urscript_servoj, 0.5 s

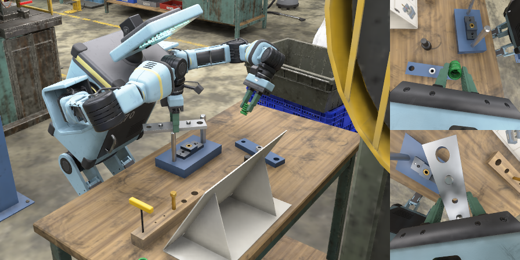R joints 139 29 -83 119 -66 96 -133, 370 -84 203, 0 -1 -100, 71 -70 0, 54. L joints 123 59 -82 98 128 -87 -67, 475 235 175, -20 -56 -81, -94 34 0, 29. Torso joints 381. Base. Camera 1266 -1248 940, -51 73 -46, 82 57 -1
servoj([2.4229, 0.5087, -1.4476, 2.0786, -1.1584, 1.6769, -2.3201]) # right
rq_move(130) # right
servoj([2.1536, 1.0265, -1.4316, 1.7168, 2.2269, -1.5257, -1.1679]) # left
rq_move(189) # left
set_torso([0.381])
set_base([0.000, 0.000, 0.0000])

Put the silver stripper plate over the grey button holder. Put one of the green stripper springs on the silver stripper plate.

servoj([2.3971, 0.3275, -1.4119, 1.9999, -1.1789, 1.6816, -2.5611]) # right
rq_move(153) # right
servoj([2.1511, 1.0280, -1.4325, 1.7183, 2.2265, -1.5235, -1.1694]) # left
rq_move(255) # left
set_torso([0.382])
